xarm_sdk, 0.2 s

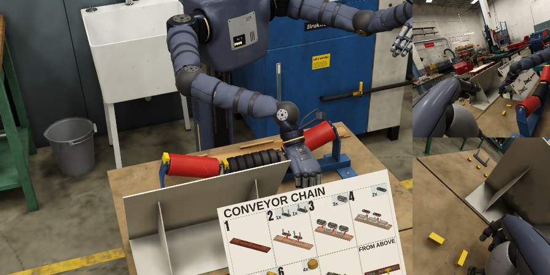R 746 -282 87, 0 0 -100, 98 -22 0, 30, tips 15 16 124, 15 78 125, 7 43 74, -10 40 66, -22 40 59. L 655 161 336, -9 -62 -78, -50 71 -50, 96, tips 15 12 123, 21 -106 124, 4 -106 125, -13 -107 122, -28 -104 102. Camera 1650 -1204 1079, -71 47 -53, 58 81 -7
right.set_servo_cartesian([746.0, -282.3, 86.7, -179.8, 0.1, 77.3])
right.set_gripper_position(265)
right.move_thumb(14.9, 15.6, 124.2)
right.move_index(15.2, 77.9, 125.3)
right.move_middle(6.6, 43.2, 73.9)
right.move_ring(-10.2, 40.2, 65.9)
right.move_little(-21.8, 39.6, 59.1)
left.set_servo_cartesian([655.3, 160.6, 335.9, -147.3, -21.9, -158.3])
left.set_gripper_position(850)
left.move_thumb(15.0, 12.0, 123.1)
left.move_index(21.1, -105.7, 124.2)
left.move_middle(4.0, -106.2, 125.3)
left.move_ring(-12.5, -106.9, 121.5)
left.move_little(-28.1, -104.4, 102.2)

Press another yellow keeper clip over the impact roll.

right.set_servo_cartesian([746.7, -282.5, 73.2, -180.0, 0.1, 77.2])
right.set_gripper_position(269)
right.move_thumb(15.0, 15.8, 124.2)
right.move_index(15.3, 78.7, 125.2)
right.move_middle(6.6, 43.2, 74.0)
right.move_ring(-10.2, 40.1, 65.9)
right.move_little(-21.7, 39.7, 58.8)
left.set_servo_cartesian([655.3, 160.8, 335.9, -147.2, -22.0, -158.4])
